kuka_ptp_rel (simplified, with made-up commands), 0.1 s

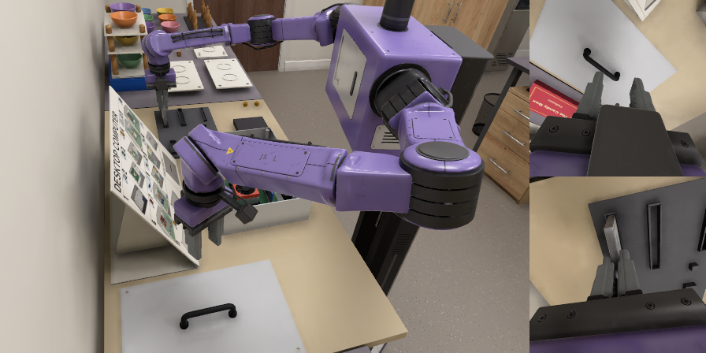R joints 68 40 108 54 -75 -101 -58, 626 -362 66, 0 0 -100, -98 -21 0, 9. L joints 129 72 43 111 -56 -92 13, 458 361 172, 0 0 -100, -73 -68 0, 40. Torso joints 786. Base. Camera 433 861 740, -12 -77 -62, -99 9 8

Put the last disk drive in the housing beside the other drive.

R: PTP_REL {A1 -0.09, A2 -0.06, A3 0.19, A4 -0.05, A5 -0.10, A6 -0.08, A7 0.00}
R: GRIP(0.0)
